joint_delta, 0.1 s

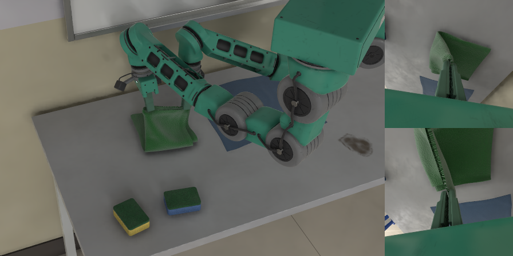R joints -26 -10 54 67 138 136 111, 423 13 94, -2 16 -99, 73 -67 -12, 4. L joints -15 7 60 36 63 -149 -56, 500 91 115, -16 1 -99, 72 -68 -13, 2. Torso joints 265. Base. Camera -250 1357 1356, 32 -67 -66, -89 -46 3

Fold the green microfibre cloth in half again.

R548524502422560435490496 L483611387461445561466498 T497 B500500500
